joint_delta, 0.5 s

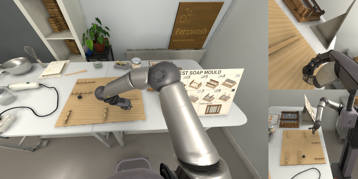R joints 120 -5 51 92 117 90 -14, 425 19 54, 0 -1 -100, 1 -100 1, 20, tips 13 23 104, 20 56 105, 5 54 105, -8 34 53. Torso joints 842. Base. Head -6 49. Camera 129 -8 562, 66 -6 -75, -10 -100 0

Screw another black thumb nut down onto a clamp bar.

R580533553496543580454485t501513496i499493498m500494497r500500497
